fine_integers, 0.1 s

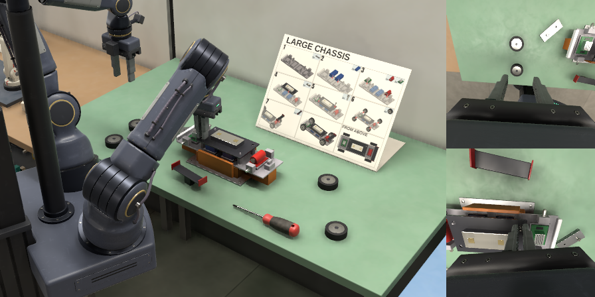R 442 105 90, 1 -2 -100, -50 87 -3, 8. L 310 330 217, 0 0 -100, 37 -93 0, 48. Base. Camera -327 -1349 1101, 42 73 -54, 86 -51 -1
44176,10455,9046,-8138,30298,-421,803,30963,33018,21745,30838,5859,-60,4831,0,0,0

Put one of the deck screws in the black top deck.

44109,10408,8777,-8011,30364,-77,25,30968,33020,21743,30848,5861,-56,4831,-5,-6,0
